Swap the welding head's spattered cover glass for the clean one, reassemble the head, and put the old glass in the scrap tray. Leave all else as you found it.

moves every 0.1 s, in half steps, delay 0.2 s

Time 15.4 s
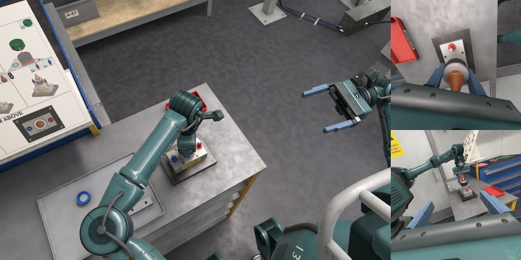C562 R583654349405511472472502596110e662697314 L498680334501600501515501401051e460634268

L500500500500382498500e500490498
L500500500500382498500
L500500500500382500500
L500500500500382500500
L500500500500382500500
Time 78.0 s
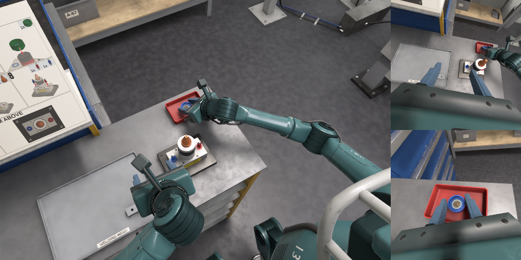C562 R495704387443565551567500574047e597681342 L479644302470572562590501543067e444627217

R500498500
R500492498
R502484498
R506472498
R512460498
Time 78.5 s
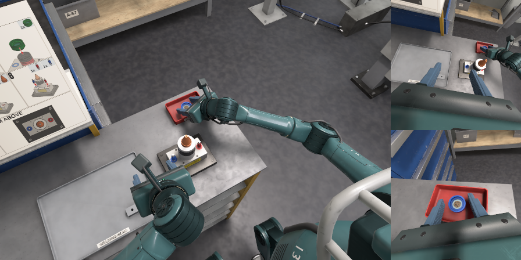C562 R495702387443565551567500575056e597680342 L479644302470572562590501543067e444627217

R522446497
R532434497
R546428499
R554430499
R552438499
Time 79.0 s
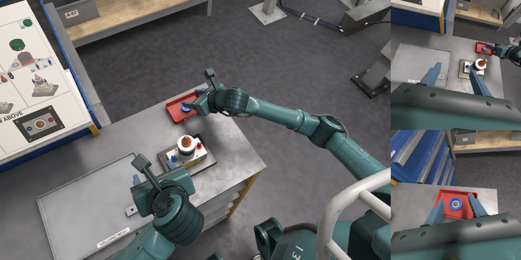C562 R501688386443565551567500574056e601676345 L479644302470572563590501543067e444627217

R544450499
R532464499
R518480500
R506492500
R502498502
